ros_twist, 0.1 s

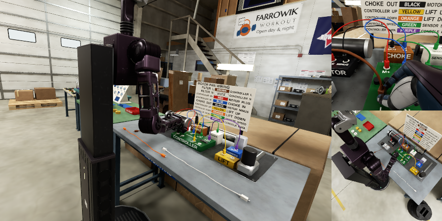R 440 -38 63, 18 61 -77, 97 -22 6, 2, tips 13 29 104, 13 50 105, 6 38 53, -9 35 47, -18 35 43. Base. Camera -326 -779 463, 63 74 -24, 77 -63 8

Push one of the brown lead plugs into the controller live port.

twist: {linear: {x: -0.007, y: -0.010, z: -0.026}, angular: {x: 0.00, y: 0.00, z: 0.00}}
gripper: {position: 0.000}
thumb: {thumb_x: -0.003, thumb_y: 0.014, thumb_z: -0.009}
index: {index_x: 0.011, index_y: -0.023, index_z: -0.014}
middle: {middle_x: 0.000, middle_y: 0.000, middle_z: 0.000}
ring: {ring_x: 0.000, ring_y: 0.000, ring_z: 0.000}
little: {little_x: 0.000, little_y: 0.000, little_z: 0.000}
cmd_vel: {linear: {x: 0.000, y: 0.000}, angular: {z: 0.00}}
